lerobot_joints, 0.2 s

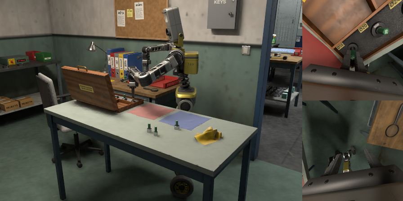R joints 103 73 -103 122 -87 87 -126, 359 -298 172, 0 1 -100, -9 -100 -1, 68. L joints 59 48 -71 115 70 -94 72, 383 181 74, 0 0 -100, 15 -99 0, 13. Torso joints 467. Base. Camera -86 2175 680, 15 -94 -30, -99 -16 -1
{"right_j1.pos": 103.2, "right_j2.pos": 73.3, "right_j3.pos": -102.8, "right_j4.pos": 122.4, "right_j5.pos": -86.9, "right_j6.pos": 87.4, "right_j7.pos": -126.5, "right_grip.pos": 62, "left_j1.pos": 59.3, "left_j2.pos": 47.8, "left_j3.pos": -70.8, "left_j4.pos": 115.3, "left_j5.pos": 70.0, "left_j6.pos": -94.4, "left_j7.pos": 71.9, "left_grip.pos": 12, "t1.pos": 466.9, "forward.pos": 0.0, "left.pos": 0.0, "turn_left.pos": 0.0}

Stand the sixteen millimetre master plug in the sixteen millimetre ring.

{"right_j1.pos": 103.2, "right_j2.pos": 73.3, "right_j3.pos": -102.8, "right_j4.pos": 122.4, "right_j5.pos": -86.9, "right_j6.pos": 87.4, "right_j7.pos": -126.5, "right_grip.pos": 62, "left_j1.pos": 59.0, "left_j2.pos": 47.8, "left_j3.pos": -71.0, "left_j4.pos": 115.1, "left_j5.pos": 69.6, "left_j6.pos": -94.1, "left_j7.pos": 71.8, "left_grip.pos": 0, "t1.pos": 467.0, "forward.pos": 0.0, "left.pos": 0.0, "turn_left.pos": 0.0}
